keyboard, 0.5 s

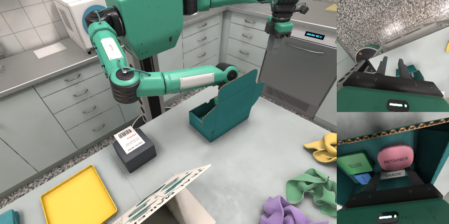R 209 606 576, 15 96 -23, 83 0 55, 78. L 402 404 770, 0 100 0, 6 0 -100, 32. Camera 625, -7 68 73, 100 10 0

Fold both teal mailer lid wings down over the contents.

R> a15 r73 w12 e2 z3
